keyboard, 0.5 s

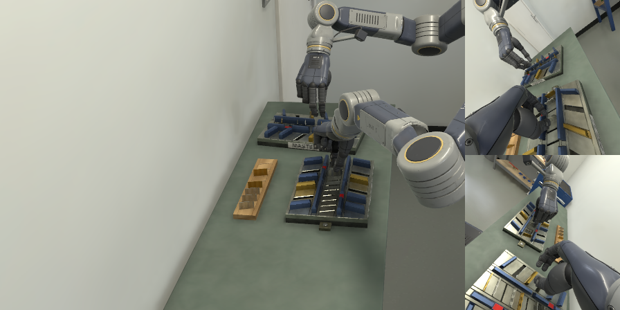R 172 657 1517, 0 100 0, -33 0 -94, 16, tips 15 31 125, 24 62 125, 6 62 125, -10 40 66, -22 39 60. L 180 704 1311, -14 99 10, 15 12 -98, 0, tips 16 -35 124, 16 -57 126, 6 -45 63, -10 -42 56, -22 -42 51. Base. Camera 759, -4 45 89, 100 8 0

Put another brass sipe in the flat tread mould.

L> a93 r11 w24 k1 e3 z2 thumb -1 1 1 index -1 -2 0 middle 0 0 9 ring 0 2 8 little 0 2 5
